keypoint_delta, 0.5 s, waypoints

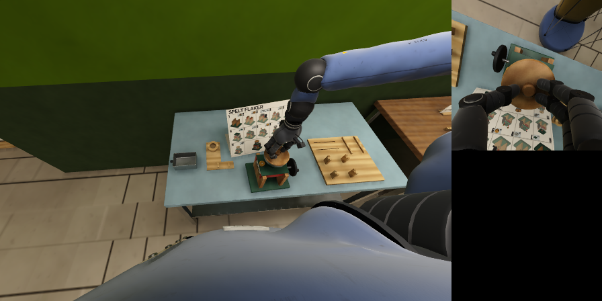R 237 635 406, 0 100 0, -93 0 -37, 29, tips 0 -24 174, 15 28 176, -15 27 176. Base. Camera 893, 0 84 54, 100 0 0

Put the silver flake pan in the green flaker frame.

R500466500521501509478501492t500486503i500510502m500510502 B500500500
